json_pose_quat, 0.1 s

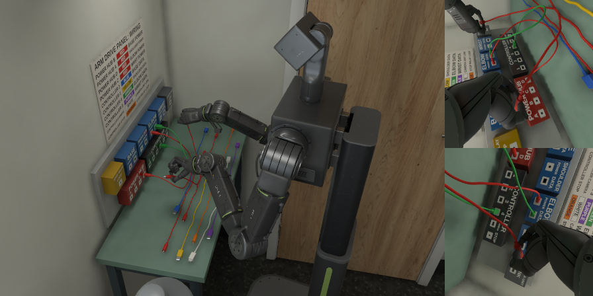R 592 -243 1044, 62 -61 -49, 71 71 0, 3, tips 15 28 90, 15 49 92, 5 38 54, -9 36 48, -19 35 44. L 500 77 1006, 64 51 -58, -62 79 0, 3, tips 14 -27 90, 16 -48 92, 6 -38 55, -9 -36 48, -18 -35 44. Base. Camera -97 1036 1975, 30 -74 -60, -93 -37 0
{"right": {"position": [0.592, -0.243, 1.044], "rotation": [0.465, 0.331, 0.799, -0.192], "gripper": 0.003, "thumb": [0.015, 0.028, 0.090], "index": [0.015, 0.049, 0.092], "middle": [0.005, 0.038, 0.054], "ring": [-0.009, 0.036, 0.048], "little": [-0.019, 0.035, 0.044]}, "left": {"position": [0.500, 0.077, 1.006], "rotation": [0.435, -0.290, 0.839, 0.152], "gripper": 0.003, "thumb": [0.014, -0.027, 0.090], "index": [0.016, -0.048, 0.092], "middle": [0.006, -0.038, 0.055], "ring": [-0.009, -0.036, 0.048], "little": [-0.018, -0.035, 0.044]}, "base": [0.000, 0.000, 0.000]}

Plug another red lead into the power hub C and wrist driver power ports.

{"right": {"position": [0.607, -0.215, 1.050], "rotation": [0.458, 0.245, 0.842, -0.147], "gripper": 0.000, "thumb": [0.015, 0.035, 0.087], "index": [0.016, 0.041, 0.088], "middle": [0.005, 0.038, 0.053], "little": [-0.019, 0.035, 0.043]}, "left": {"position": [0.514, 0.055, 0.995], "rotation": [0.449, -0.219, 0.859, 0.116], "gripper": 0.000, "thumb": [0.015, -0.034, 0.088], "index": [0.016, -0.043, 0.089], "middle": [0.006, -0.038, 0.054], "ring": [-0.009, -0.036, 0.047]}}
